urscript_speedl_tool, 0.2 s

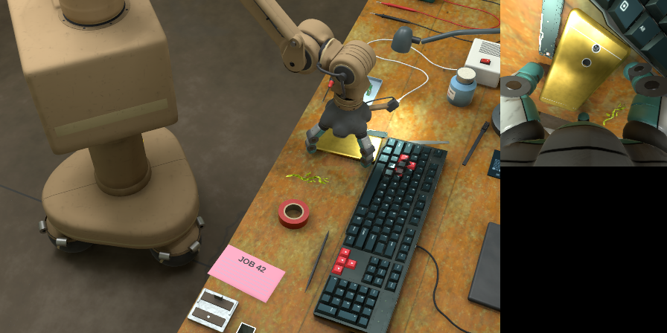R 180 1053 983, 0 100 0, -35 0 -94, 116, tips 0 -69 120, 59 34 120, -59 34 119. Camera 1080, -2 75 66, 100 2 0

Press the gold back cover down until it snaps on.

speedl(in_tool([-0.001, 0.000, 0.014, 0.00, 0.00, 0.00]), a=5)
rq_move(30)
set_thumb([0.000, 0.000, 0.000])
set_index([0.000, 0.000, 0.000])
set_middle([0.000, 0.000, 0.000])
